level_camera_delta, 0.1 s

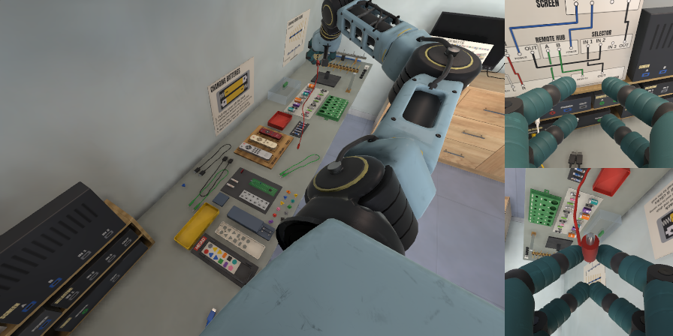R 233 286 771, 9 75 66, -99 0 13, 7, tips 18 -11 131, 19 13 131, -19 6 130, -19 -6 130. L -473 414 -236, -66 31 68, 72 0 70, 20, tips 19 18 131, 19 -18 131, -19 -18 131, -19 19 131. Base. Head -54 49. Camera 1625, 0 75 66, 100 0 0

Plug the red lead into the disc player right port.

R500500500500500500493t500504498i500492497m500494497r500506497 L500500500500500500499t500500500i500500500m500499500r500500500 B500500500
